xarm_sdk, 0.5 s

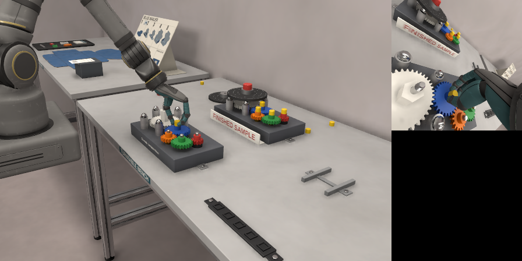R 450 -87 83, -3 -5 -100, 78 -62 1, 8, tips 14 28 104, 21 49 105, 3 48 105. Base. Camera 15 -911 457, 47 79 -40, 86 -52 0
arm.set_servo_cartesian([449.7, -86.8, 83.4, 179.6, 3.6, 51.7])
arm.set_gripper_position(82)
arm.move_thumb(13.8, 28.1, 103.8)
arm.move_index(20.6, 49.4, 105.1)
arm.move_middle(2.9, 47.6, 105.1)
base.move(0.0, 0.0, 0.0)

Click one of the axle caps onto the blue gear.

arm.set_servo_cartesian([450.0, -86.7, 83.1, 179.6, 3.6, 51.7])
arm.set_gripper_position(391)
arm.move_thumb(13.2, 13.8, 104.0)
arm.move_index(19.3, 64.0, 105.2)
arm.move_middle(3.3, 65.7, 105.0)
base.move(-0.1, -0.1, 0.0)
